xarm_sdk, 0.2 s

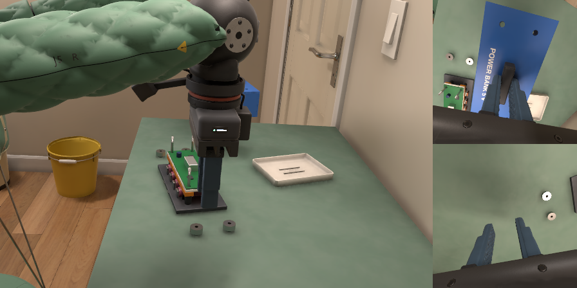R 653 -592 132, 0 1 -100, -5 100 1, 32. L 728 -120 177, -1 0 -100, 98 20 -1, 13. Camera 598 -1126 416, 11 92 -38, 99 -9 7
right.set_servo_cartesian([653.0, -591.9, 132.2, 179.5, -0.2, -176.9])
right.set_gripper_position(247)
left.set_servo_cartesian([727.6, -119.8, 177.4, -179.5, -0.1, 101.4])
left.set_gripper_position(102)

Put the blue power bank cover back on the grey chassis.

right.set_servo_cartesian([653.3, -591.5, 132.4, 179.5, -0.2, -176.8])
left.set_servo_cartesian([715.0, -154.2, 181.8, -179.5, 0.0, 101.4])
left.set_gripper_position(2)
